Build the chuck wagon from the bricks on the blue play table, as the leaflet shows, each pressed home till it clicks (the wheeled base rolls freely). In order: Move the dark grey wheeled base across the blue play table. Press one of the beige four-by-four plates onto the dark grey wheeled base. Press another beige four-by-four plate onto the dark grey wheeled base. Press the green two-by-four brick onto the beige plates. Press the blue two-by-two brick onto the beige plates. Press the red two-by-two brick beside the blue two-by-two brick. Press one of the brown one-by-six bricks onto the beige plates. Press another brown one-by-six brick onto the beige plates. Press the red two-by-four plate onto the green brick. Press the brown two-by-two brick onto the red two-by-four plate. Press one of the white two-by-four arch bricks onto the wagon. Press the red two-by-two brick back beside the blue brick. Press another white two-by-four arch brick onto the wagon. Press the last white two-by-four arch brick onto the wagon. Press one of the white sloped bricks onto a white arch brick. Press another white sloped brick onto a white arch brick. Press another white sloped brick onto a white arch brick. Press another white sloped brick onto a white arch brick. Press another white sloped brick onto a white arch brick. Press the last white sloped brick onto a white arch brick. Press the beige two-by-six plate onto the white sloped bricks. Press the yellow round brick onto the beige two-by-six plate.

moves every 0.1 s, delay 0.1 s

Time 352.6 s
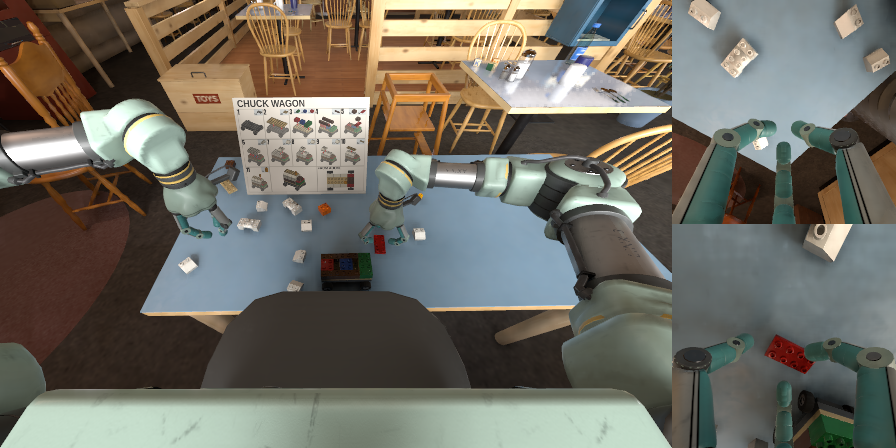C551 R531635345500600500494500400057t500456645i528516634m472516634e594563317 L428605331502600499594498465021t500518646i516491646m484490647e370539290 E500552

Rt500509494i497498498m503498498
Rt500508499i490494495m510494495
Rt500498501i500500501m499500500
Rt500500497i502501501m498501501
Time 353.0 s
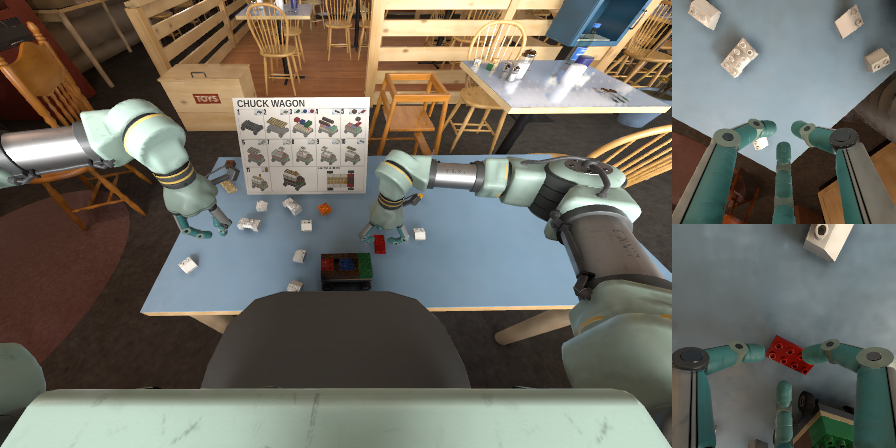C551 R531635345500600500494500400041t500470636i524514631m476514631e594563316 L428605331502600499594498465021t500518646i516491646m484490647e370539290 E500552

Rt500498497i505503502m495503502
R501498499t500501498
Rt500500499
hold
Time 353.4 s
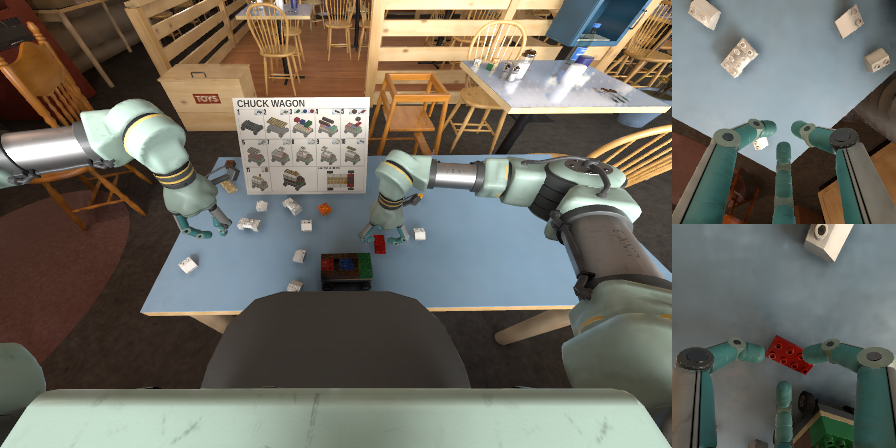C551 R531635345500600500494500400046t500469633i527515632m473515632e594563316 L428605331502600499594498465021t500518646i516491646m484490647e370539290 E500552

hold
R501502499
R501506498
R501510498
R501511498
R501511498
